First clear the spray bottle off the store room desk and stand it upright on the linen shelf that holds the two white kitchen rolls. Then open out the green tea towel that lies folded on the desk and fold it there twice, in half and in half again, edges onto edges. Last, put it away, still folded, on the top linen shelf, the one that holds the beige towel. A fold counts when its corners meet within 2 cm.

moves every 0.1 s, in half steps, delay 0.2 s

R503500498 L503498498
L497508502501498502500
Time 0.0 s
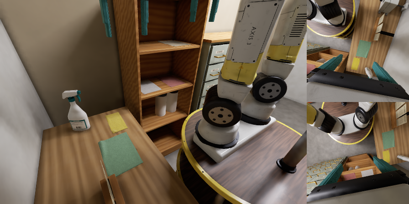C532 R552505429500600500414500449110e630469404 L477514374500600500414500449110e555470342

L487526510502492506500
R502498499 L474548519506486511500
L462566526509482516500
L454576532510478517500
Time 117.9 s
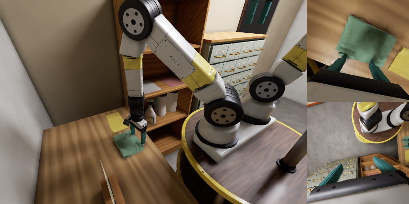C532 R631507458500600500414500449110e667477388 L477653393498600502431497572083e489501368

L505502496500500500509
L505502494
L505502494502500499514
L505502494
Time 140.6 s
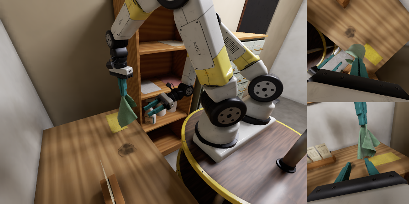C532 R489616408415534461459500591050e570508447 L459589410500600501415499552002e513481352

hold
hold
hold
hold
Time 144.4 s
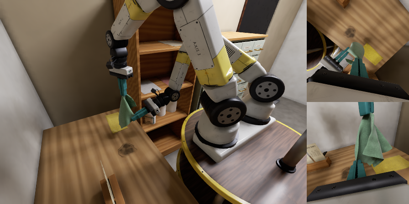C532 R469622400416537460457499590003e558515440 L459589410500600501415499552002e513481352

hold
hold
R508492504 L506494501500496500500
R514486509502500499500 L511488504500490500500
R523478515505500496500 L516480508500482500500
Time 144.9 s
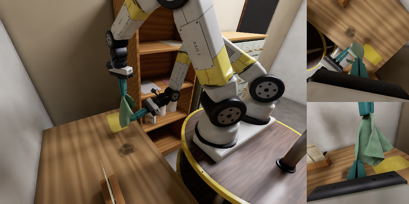C532 R469622401416537461457499590003e558515440 L459589410500600501414499551002e514481352

R531472519506500495500 L520474510499476498500
R537466523505500494500 L522470513500472497500
R538462524505500494500 L523468515500468497500
R539460526506500495500 L525466514500466497500
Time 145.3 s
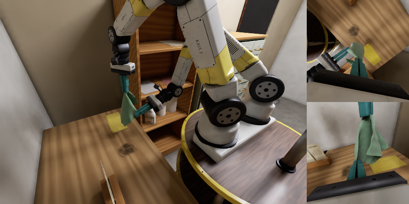C532 R475616405417542462457498590003e565506440 L463584413501600501406500535002e517479353

R540460527508500494500 L523466515502466499500
R540460527507500492500 L523466515502466499500
R540458527507500492500 L523468515500466497500
R539458529508500494500 L525470517500466497500
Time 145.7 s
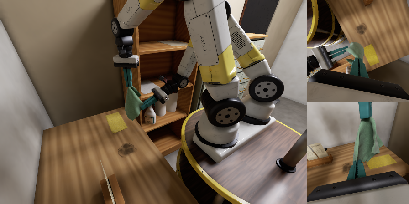C532 R484607411419548465458495590003e577495439 L468577416502600502400501510002e522476354

R537458530508500494500 L525470517499466498500
R535458531505498494500 L525470517500468497500
R535458531505500494500 L525470517502468499500
R534458529508500494500 L525468517502466499500
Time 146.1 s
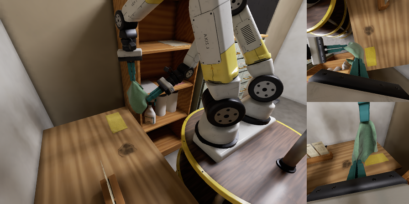C532 R492598418422553467457492590003e591486436 L472570420503600503401503484002e526475355

R535458531508500494500 L524468519500466497500
R537460533507500492500 L524470519500466497500
R537462533507500492500 L524472519502466499500
R534460532506500495500 L523472518502466499500
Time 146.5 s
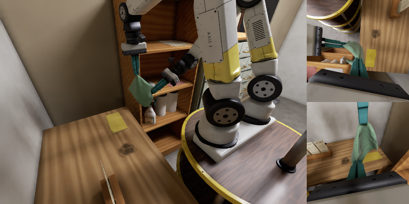C532 R499589425425559471457490590003e603480431 L477564424504600504409505458002e529474355

R531458532506498495500 L524472519500468497500
R529460533507498492500 L523472521500468497500
R531462535507500492500 L523472521502466499500
R532462533508500494500 L524474519502466496500
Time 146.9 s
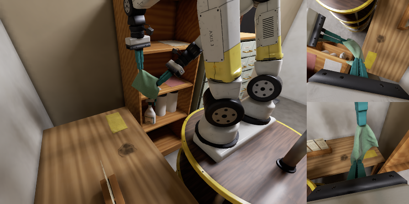C532 R506580433428564474456487589003e613475425 L482558429504600505423506437002e532473356

R533460535508500494500 L524474522504468495500
R532460536507500492500 L522474523505468496500
R531462539507500492500 L522474523505468496500
R531462539508500494500 L522476523505466494500
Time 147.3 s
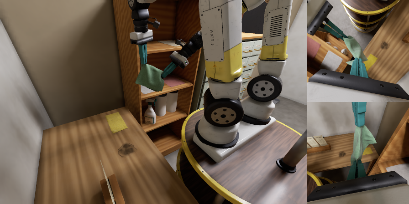C532 R513572441431569477455485588003e620472419 L487552434505600509442510419002e534472356

R529460539508500494500 L522476523505466494500
R527460540506500495500 L523476525505468496500
R526460538506500495500 L523476525505468496500
R526460538507500492500 L523476525506468495500
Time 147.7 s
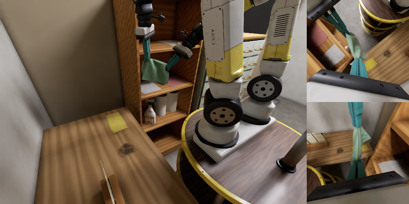C532 R519563450434573481455482587003e625471415 L492547440505599513465514408002e535472357

R526462538507500492500 L523476525506468495500
R525462541508500494500 L523476525506466495500
R525462541508500494500 L523476528504466495500
R526460538508500494500 L524476529504468495500
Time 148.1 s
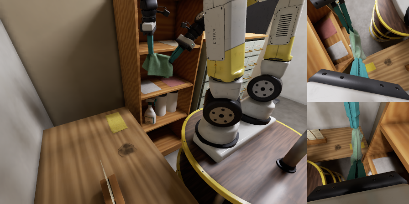C532 R525555459438577485454480586003e628471414 L497542446505598519490519402002e537472356

R525460541508500494500 L524478529506468495500
R525462541508500494500 L526478528506468495500
R524462539507500492500 L524478529505468496500
R521462539507500492500 L525478531505466496500
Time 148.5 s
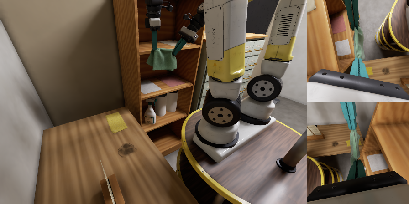C532 R530546469442581490453477585003e629471413 L502537453504597523515523404002e538471357

R520462540506500495500 L525478531506468495500
R520464537506500495500 L522480526505470496500
R517468533506500495500 L519484523504474495500
R513478525505500496500 L515486517503482498500
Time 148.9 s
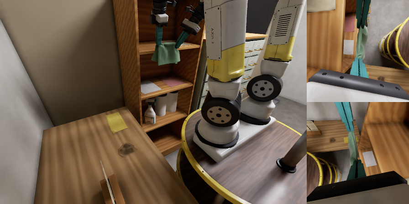C532 R534538478446584494452475584003e628471415 L507532460500596527539525411002e538472359

R509486516503500498500 L510490510502488499500
R506494505 L508494504502492499500
R503498500
R502498499
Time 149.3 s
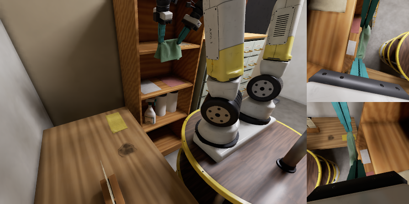C532 R536535482448585496451474584003e627471416 L509530463499596529549525417002e537472360

L500500497
hold
hold
L499500496
R500498497
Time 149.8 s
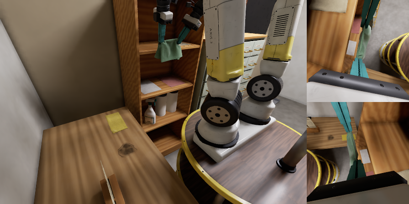C532 R536535482448585496451474584003e627471416 L509530463499596529549525417002e538472360

hold
hold
hold
hold
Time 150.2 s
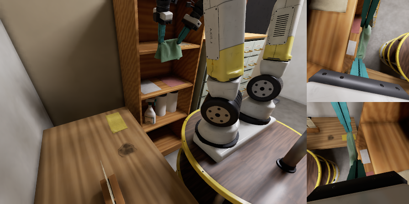C532 R536535482448585496451474584003e627471416 L509531463499596529549525417002e538472359

hold
hold
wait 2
R505502496502500493500 L501500494501502494500
R508504494505502486500 L501502494503502488500
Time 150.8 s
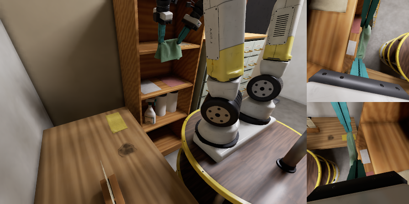C532 R536535482448585496451474584003e627471416 L509531463499596529549525417002e538472359

R512504493507504480500 L501502492506504481500
R517506493508506474500 L503502490507504475500
R517506493509506471500 L504502492507504472500
R515504494507506470500 L504502492507506472500e468508501
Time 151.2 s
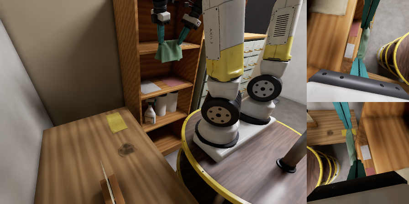C532 R538536481461592501450478584003e626471416 L510531462513594532550522416002e536472359

R518504494507506470500 L503502490509506471500
R518504494509506471500 L503500490507504472500
R515504494508504477500 L504500492506504478500
R512502496505502484500 L502500493504502485500
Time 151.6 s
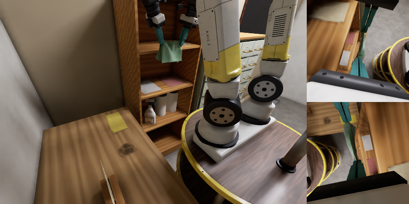C532 R541537480482598508450484585003e621472417 L511532460534587536550516415002e531474359

R510500497503502490500
R507500500 L499498496
L499498496500500500500
hold
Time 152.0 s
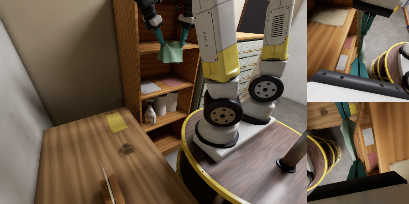C532 R542538479490599510450486585003e619472417 L511532460541583537550514415002e529474359

hold
hold
hold
hold
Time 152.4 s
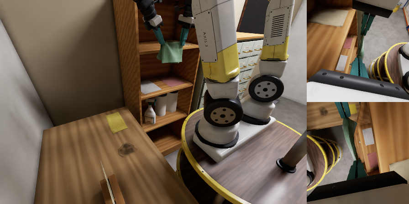C532 R542538479490599510450486585003e619472417 L511532460542583538550514415002e529474359

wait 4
R506496501503500500500 L498496497500500503500
R504484505510500503500 L500482497506500508500
R503470510516498508500 L503468498515500514500
R502460513522498513500 L503460500520498517500
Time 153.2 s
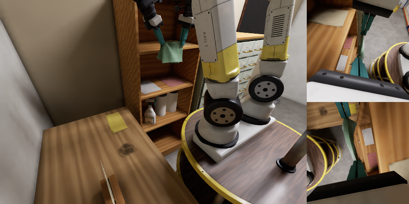C532 R542536480489598513450483585003e620472416 L511531460540583539550516415002e530474358

R501454514525498517500 L501458504523496518500
R499452516526498518500 L499456506524496519500
R499452518527498517500 L499454508525496521500
R499452518529498519500 L498456511527496523500
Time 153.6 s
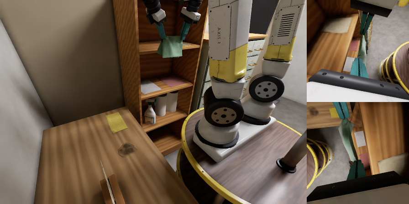C532 R542527483477593529452463580003e628470410 L512522462530579554548536420002e543470353

R496456518528496521500 L497458512527496523500
R494464519528496521500 L497464512527496523500
R494470522527496520500 L497472512527494523500
R490476527527496520500 L493480518525494521500
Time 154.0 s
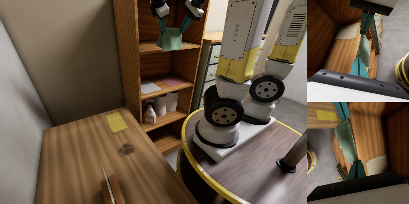C532 R540518487464581547457441569003e636470404 L511513465516570569542559430002e556469350

R487482532527496520500 L486484525525494521500
R481486541526494518500 L479486533525492521500
R476486548524494519500 L476486538524490519500
R472488553523494518500 L474490546521490519500
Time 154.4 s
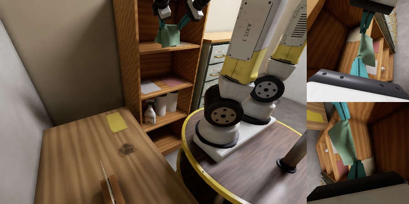C532 R536514495452564559464424554003e640470402 L509510471503557582534576445002e562469347

R470490557522494516500 L471494551521490519500
R464494566520492517500 L468498558520488517500
R459494573520492517500 L465500563520488517500
R456494582519492516500 L460498574519488516500
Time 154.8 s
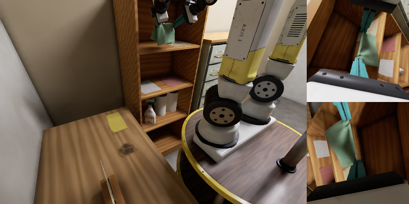C532 R528512508441548565472412539003e635470406 L502509483491544589527588460002e556469348

R454494586518492514500 L455498578516488515500
R458496581516492511500 L459500573512490513500
R463496572512494509500 L466500565509490508500e419520542
R470498564508496507500 L473498557506492505500e411526534
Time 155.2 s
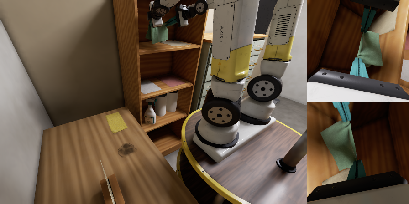C532 R518511526433534566478406527003e625472419 L493510500479532592520594472002e540471356

R473500555504496505500 L472496546505492504500e411530528
R479500545502498503500 L475494541505494504500e430528529
R484500539 L479496535502496503500e449524532
R485500533502500503500 L483496530e464520532
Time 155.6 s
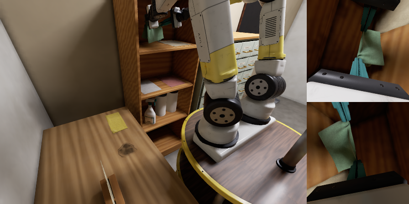C532 R511512538431530565481405523003e621477432 L487510511474528592518595476002e524476363

R489500528 L487500522e470516527
R494500519 L492500513e480512520
R499498506502500499500 Le490506510
hold
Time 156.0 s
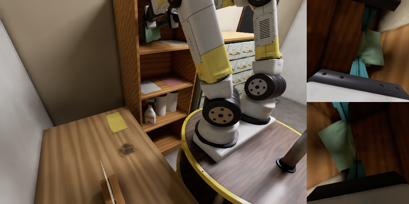C532 R508512545430529565482404523003e618480438 L483511517473528592518596477002e518479368

hold
R504498499 L500498497
hold
hold
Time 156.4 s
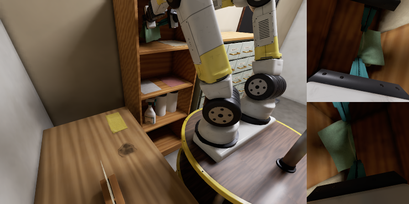C532 R508512545430529565481404522003e618480438 L483511517473527592518596477002e518479368

hold
hold
hold
hold
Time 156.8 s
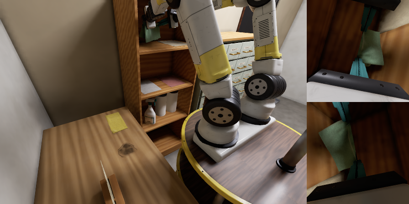C532 R508512545430529565481404522003e618480438 L483511517473527592518596477002e518479368

hold
hold
hold
hold
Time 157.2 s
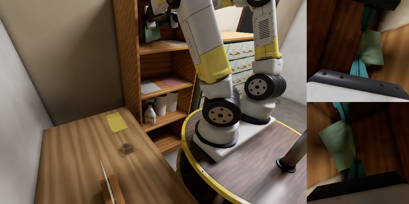C532 R508512545430529565481404522003e618480438 L483511517473527592518596477002e518479368

hold
hold
hold
hold
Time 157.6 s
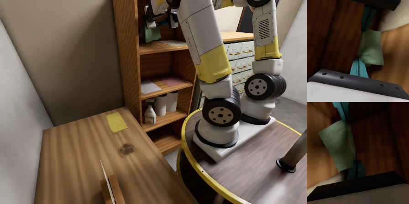C532 R508512545430529565481404522003e618480438 L483511517473527592518596477002e518479368

hold
hold
hold
hold
